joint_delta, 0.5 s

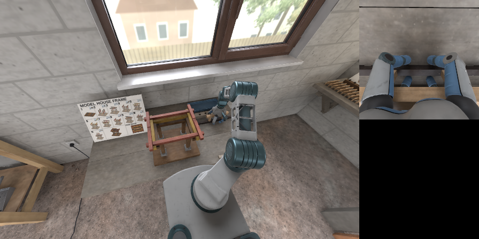R joints 63 -42 59 82 0 40 -66, 555 -314 19, 0 0 -100, 71 70 0, 61, tips 0 -40 158, 40 0 157, 0 40 157, -40 0 158. Torso joints 581. Base. Head -14 52. Camera 13 144 827, 60 -15 -78, -25 -97 0

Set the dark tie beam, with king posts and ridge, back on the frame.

R500501501498500501500489t500507500i496500500m500495500r506500500 B500500500 E500500
